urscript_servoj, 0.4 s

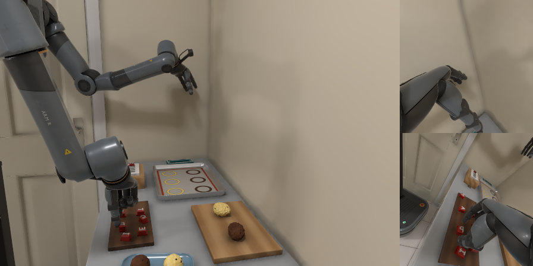R joints 57 61 -126 81 19 27 27, 421 -271 58, 1 1 -100, 13 99 1, 18, tips 17 22 124, 26 71 125, 6 44 75, -13 40 66. L joints 25 11 -11 87 -31 -90 96, 657 321 354, 41 7 -91, -17 -97 -15, 96, tips 17 13 122, 29 -106 123, 6 -107 125, -18 -107 121. Torso joints 945. Camera 548 -963 418, 11 97 -20, 99 -11 1
servoj([0.9923, 1.0606, -2.1994, 1.4120, 0.3363, 0.4636, 0.4767]) # right
rq_move(206) # right
set_thumb([0.017, 0.022, 0.124]) # right
set_index([0.026, 0.071, 0.125]) # right
set_middle([0.006, 0.044, 0.075]) # right
set_ring([-0.013, 0.040, 0.066]) # right
servoj([0.4449, 0.1997, -0.1880, 1.5130, -0.5398, -1.5775, 1.6794]) # left
rq_move(0) # left
set_thumb([0.017, 0.013, 0.122]) # left
set_index([0.029, -0.106, 0.123]) # left
set_middle([0.006, -0.107, 0.125]) # left
set_ring([-0.018, -0.107, 0.121]) # left
set_torso([0.945])

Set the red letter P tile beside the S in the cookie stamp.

servoj([0.9905, 1.0575, -2.1979, 1.4075, 0.3370, 0.4619, 0.4754]) # right
rq_move(207) # right
set_middle([0.006, 0.044, 0.074]) # right
servoj([0.4445, 0.1996, -0.1881, 1.5139, -0.5401, -1.5780, 1.6792]) # left
set_index([0.029, -0.106, 0.124]) # left
